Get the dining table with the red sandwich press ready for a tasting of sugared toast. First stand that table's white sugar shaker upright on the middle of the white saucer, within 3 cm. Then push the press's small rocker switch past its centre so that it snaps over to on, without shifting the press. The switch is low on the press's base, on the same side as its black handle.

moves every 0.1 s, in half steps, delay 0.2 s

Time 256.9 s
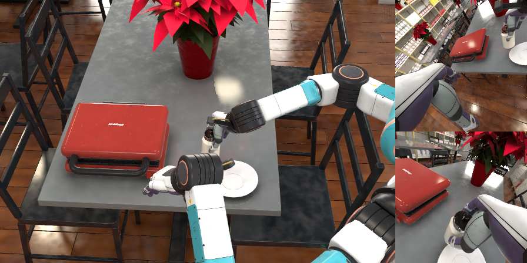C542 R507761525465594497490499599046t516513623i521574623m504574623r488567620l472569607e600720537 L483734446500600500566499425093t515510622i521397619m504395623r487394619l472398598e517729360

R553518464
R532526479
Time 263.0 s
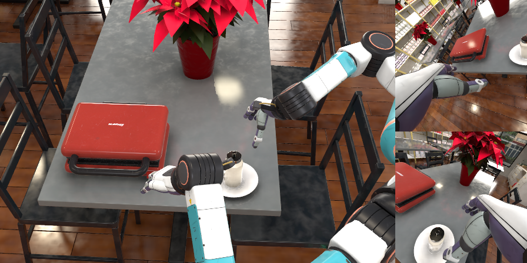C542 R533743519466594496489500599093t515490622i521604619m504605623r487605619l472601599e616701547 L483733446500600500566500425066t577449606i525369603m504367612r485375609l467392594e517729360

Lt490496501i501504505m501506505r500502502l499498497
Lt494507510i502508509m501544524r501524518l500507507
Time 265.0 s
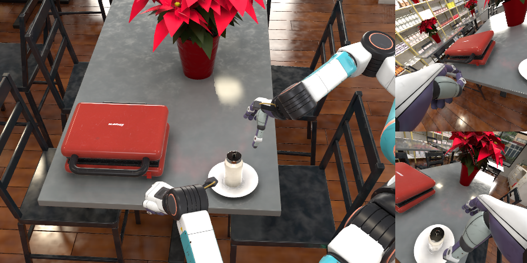C542 R533743519466594497489500599093t515490622i521604619m504605623r487605619l472601599e616701547 L477764466508596526575511435000t533422594i529390616m506471574r492474569l481471565e519749365

L485574562521490493500
L487568567518492495500
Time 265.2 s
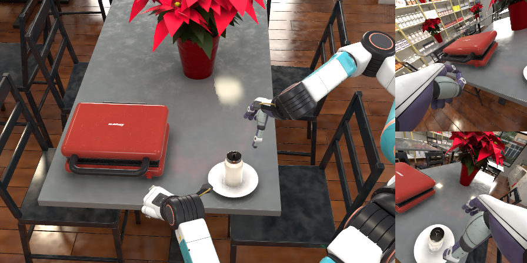C542 R533743519466594497489500599093t515490622i521604619m504605623r487605619l472601599e616701547 L475773472509593535577515439000t533422594i529390616m506471574r492474569l481471565e521757368

L487560572514494497500
L488544569
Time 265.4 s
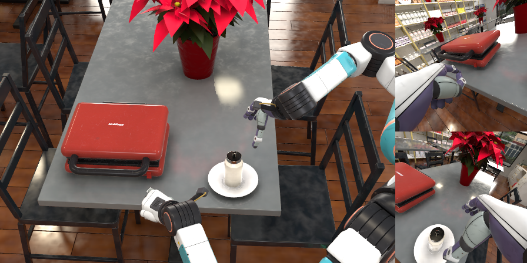C542 R533743519466594497489500599093t515490622i521604619m504605623r487605619l472601599e616701547 L473781479511590542580517443000t533422594i529390616m506471574r492474569l481471565e523765374

L492532563503498501500
L494522550
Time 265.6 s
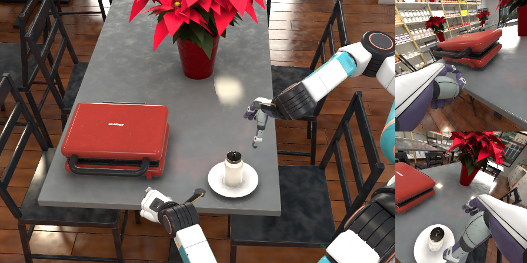C542 R533743519466594497490500599093t515490622i521604619m504605623r487605619l472601599e616701547 L472788487511588547582519445000t533422594i529390616m506471574r492474569l481471565e524772381

L498516535
L500506518
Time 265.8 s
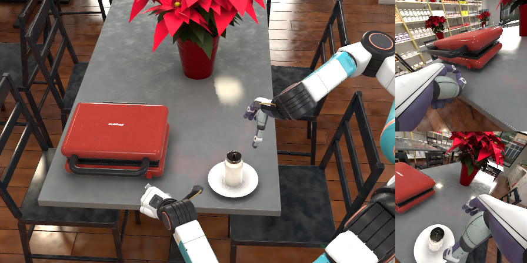C542 R533743519466594497490500599093t515490622i521604619m504605623r487605619l472601599e616701547 L471792494511587548582519446000t533422594i529390616m506471574r492474569l481471565e524775388

L500500504
hold
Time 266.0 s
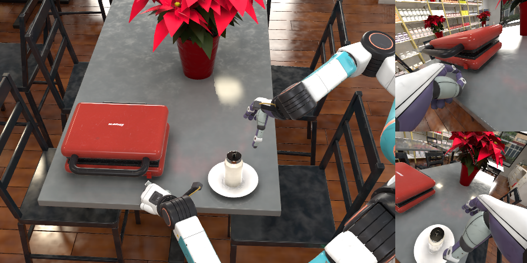C542 R533743519466594497489500599093t515490622i521604619m504605623r487605619l472601599e616701547 L470793498511587548582519446000t533422594i529390616m506471574r492474569l481471565e524776392

hold
L501500502
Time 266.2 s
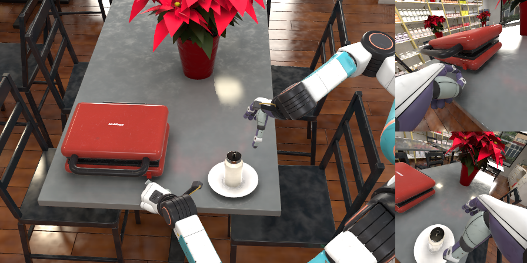C542 R533743519466594496489500599093t515490622i521604619m504605623r487605619l472601599e616701547 L470794499511587548582520446000t533422594i529390616m506471574r492474569l481471565e524777393

L501498506
L499498512
L499498512
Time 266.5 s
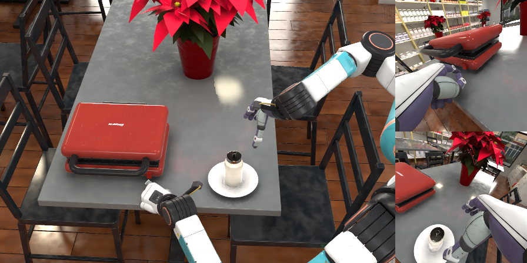C542 R533743519466594496489500599093t515490622i521604619m504605623r487605619l472601599e616701547 L470794499511587548582520446000t533422594i529390616m506471574r492474569l481471565e525777393

L501498511
L502498508
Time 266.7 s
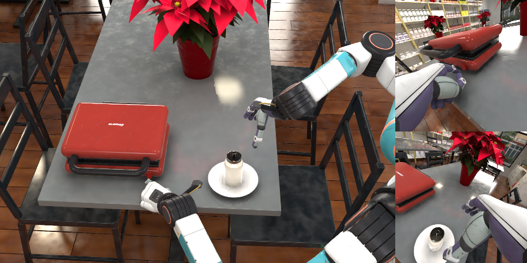C542 R533743519466594496489500599093t515490622i521604619m504605623r487605619l472601599e616701547 L470794501511587548582520446000t533422594i529390616m506471574r492474569l481471565e524777394

L501500506
L499500507
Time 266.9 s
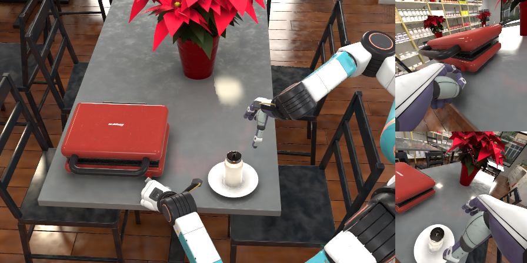C542 R533743519466594496489500599093t515490622i521604619m504605623r487605619l472601599e616701547 L470794502511587548582520446000t533422594i529390616m506471574r492474569l481471565e524777395

L499498507
L502500508
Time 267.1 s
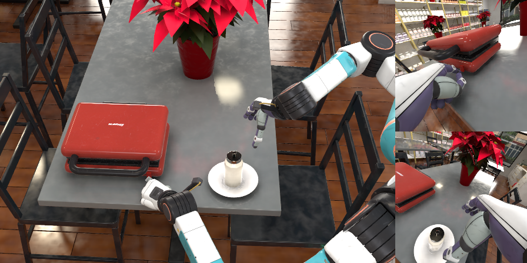C542 R533743519466594496489500599093t515490622i521604619m504605623r487605619l472601599e616701547 L470794503511587548582520446000t533422594i529390616m506471574r492474569l481471565e524777396

L502500508
L502498499i501498499
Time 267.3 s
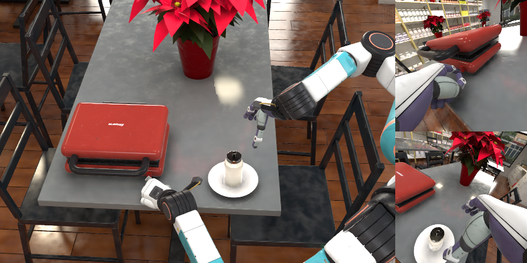C542 R533743519466594496489500599093t515490622i521604619m504605623r487605619l472601599e616701547 L470794503511587548582520446000t533422594i528391616m506471574r492474569l481471565e524777397

L501500497i502497499
Li502497499
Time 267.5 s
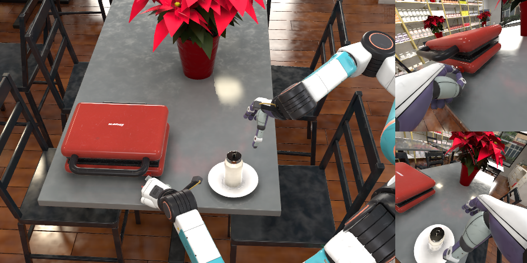C542 R533743519466594497489500599093t515490622i521604619m504605623r487605619l472601599e616701547 L470794504510587548582520447000t533422594i527392616m506471574r492474569l481471565e524778397

hold
Li502498499
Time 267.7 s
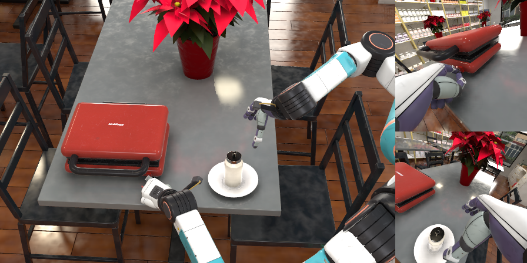C542 R533743519466594496489500599093t515490622i521604619m504605623r487605619l472601599e616701547 L470794503511587548582520446000t533422594i528391616m506471574r492474569l481471565e524777397

hold
L501498497
L502498483
L502494465i502498499
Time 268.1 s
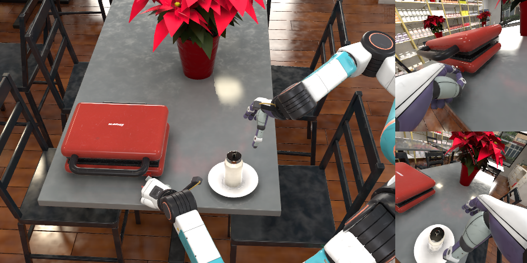C542 R533743519466594496489500599093t515490622i521604619m504605623r487605619l472601599e616701547 L470794503511587548582520446000t533422594i528390616m506471574r492474569l481471565e524777397

L501488445i499500500
L502482434i499501500
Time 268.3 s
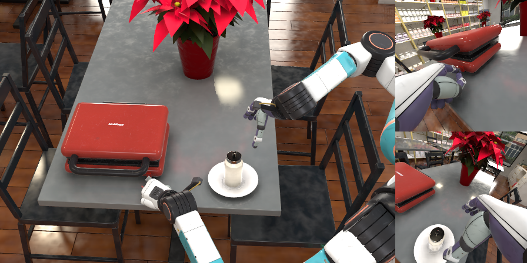C542 R533743519466594496489500599093t515490622i521604619m504605623r487605619l472601599e616701547 L470794502511587548582520446000t533422594i530389615m506471574r492474569l481471565e524777395

L505472426
L505462423
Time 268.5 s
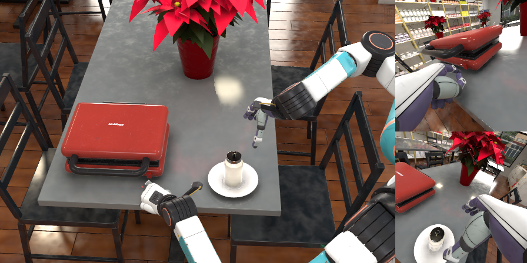C542 R533743519466594496489500599093t515490622i521604619m504605623r487605619l472601599e616701547 L470793496511587548582520446000t533422594i530388615m506471574r492474569l481471565e525776390

L507458431
L506458443
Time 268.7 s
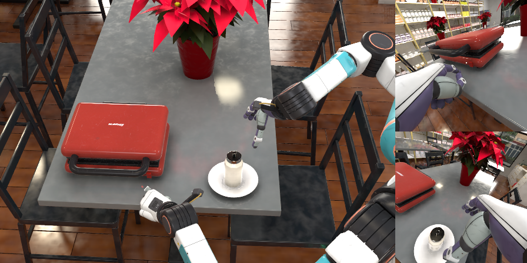C542 R533743519466594496489500599093t515490622i521604619m504605623r487605619l472601599e616701547 L470791490510587548582520446000t533422594i529389615m506471574r492474569l481471565e525773382

L505462457
L502470470
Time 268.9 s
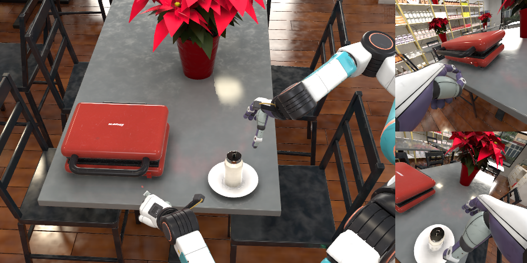C542 R533743519466594496489500599093t515490622i521604619m504605623r487605619l472601599e616701547 L471785480510587548582520446000t533422594i529390615m506471574r492474569l481471565e526769374

L502482486
L500494496
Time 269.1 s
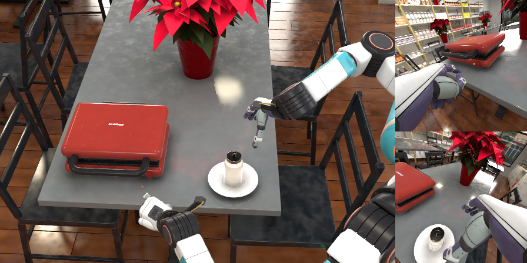C542 R533743519466594496489500599093t515490622i521604619m504605623r487605619l472601599e616701547 L472781475510587548582520446000t533422594i529390615m506471574r492474569l481471565e526765369

hold
hold
